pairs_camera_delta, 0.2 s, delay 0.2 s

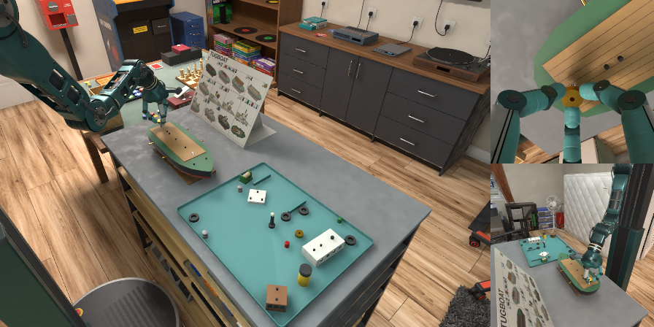R -339 -175 1232, 0 78 63, -43 57 -70, 19, tips 0 -17 153, 16 9 152, -15 9 152. Base. Camera 1586, 0 -78 -63

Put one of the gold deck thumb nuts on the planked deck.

position x=+0 y=+11 z=+6 rotation rx=+0.8 ry=+0.3 rz=-0.4 grip=-15 thumb thumb_x=+0 thumb_y=+10 thumb_z=-4 index index_x=-10 index_y=-8 index_z=-6 middle middle_x=+9 middle_y=-7 middle_z=-5 | base forward=+0 left=+0 turn_left=+0.0
